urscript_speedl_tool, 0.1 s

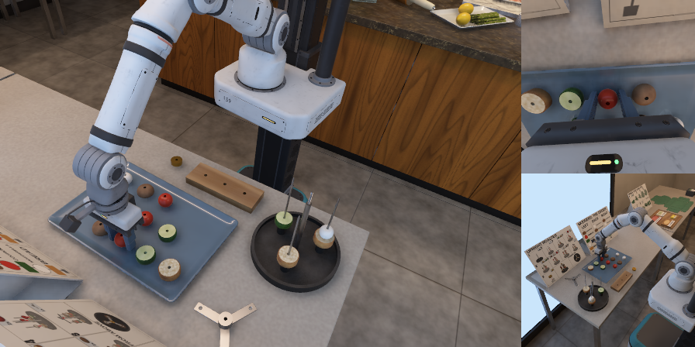R -239 686 464, 0 100 0, -88 0 48, 39. Base. Camera 708, 7 70 71, 99 -10 0

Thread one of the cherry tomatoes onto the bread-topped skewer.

speedl(in_tool([0.000, 0.000, 0.000, 0.00, 0.00, 0.00]), a=5)
rq_move(173)
set_base([0.000, 0.000, 0.00])
